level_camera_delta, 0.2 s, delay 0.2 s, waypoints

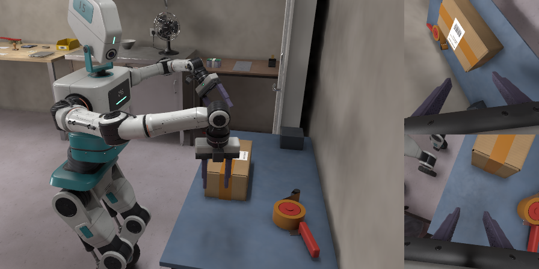R 48 594 923, -1 99 17, 100 0 5, 57. L 101 551 1465, 50 71 -50, -51 71 49, 100. Base. Camera 773, 0 42 91, 100 -1 0

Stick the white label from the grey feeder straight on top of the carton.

R501500500500499500500 L508501541500516500500 B501500500
